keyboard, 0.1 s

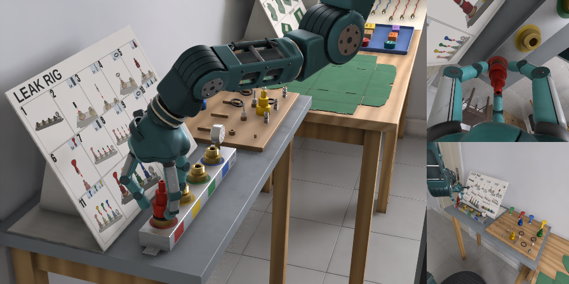R -88 549 915, 1 100 0, 100 -1 -9, 42, tips 0 -29 152, 26 15 152, -25 15 153. Base. Camera 605, 0 43 90, 100 0 0

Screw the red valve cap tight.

> r1 q5
